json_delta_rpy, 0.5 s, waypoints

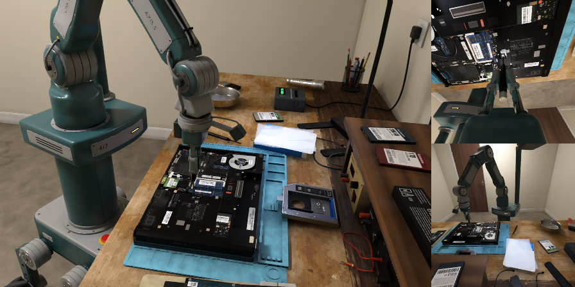R 484 -72 122, -1 0 -100, 29 -96 0, 9. Camera 847 -595 540, -45 75 -49, 85 53 3

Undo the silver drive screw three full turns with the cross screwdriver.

{"arm": {"position": {"x": -0.4, "y": 0.9, "z": -5.8}, "grip": 0.00}}
